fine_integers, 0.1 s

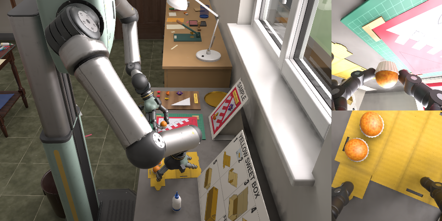R 335 -123 30, -14 26 -96, 88 48 0, 100, tips 0 -60 145, 23 103 129, 0 58 146, -23 103 129. L 307 157 70, 46 -36 -81, 61 79 0, 30, tips 0 25 145, 23 -82 143, 0 -23 146, -23 -82 143. Base. Camera 294 -985 963, 2 81 -58, 100 -3 -1
33496,-12269,2962,-14750,-24751,-2225,10018,0,-5995,14543,2303,10268,12916,0,5793,14631,-2303,10268,12916,30714,15723,6954,8184,23996,-2678,3043,0,2514,14465,2303,-8237,14308,0,-2299,14595,-2303,-8240,14318,0,0,0

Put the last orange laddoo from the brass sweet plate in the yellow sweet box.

33512,-12277,2967,-14746,-24744,-2238,10018,0,-5968,14547,2303,10263,12927,0,5803,14622,-2303,10263,12927,29297,10841,6687,9068,23820,-2908,1592,0,2005,14353,2303,-8215,14321,0,-1559,14408,-2303,-8232,14325,12,-8,-1
